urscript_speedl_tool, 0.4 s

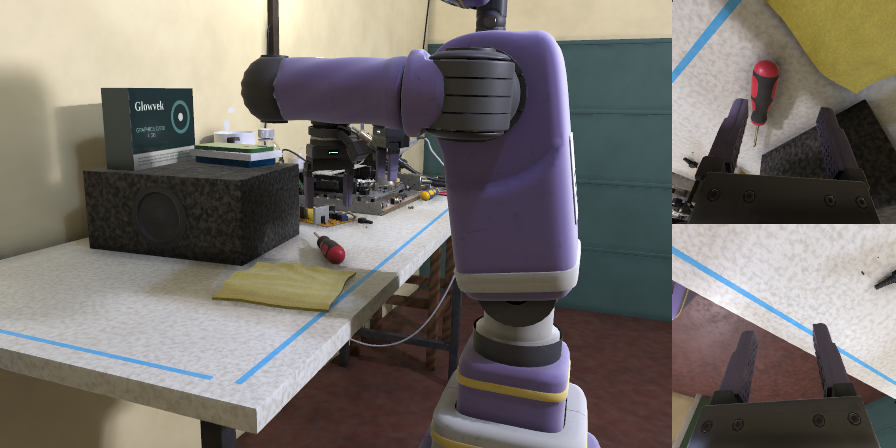R 101 162 1174, -2 100 -1, -34 0 94, 45. L -12 179 973, -2 100 4, -94 0 -34, 56. Camera 298, 0 22 98, 100 0 0

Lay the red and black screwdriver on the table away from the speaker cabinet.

speedl(in_tool([-0.003, 0.006, -0.002, 0.02, -0.04, -0.29]), a=5) # right
rq_move(74) # right
speedl(in_tool([-0.042, -0.023, 0.030, 0.01, 0.01, 0.11]), a=5) # left
rq_move(57) # left
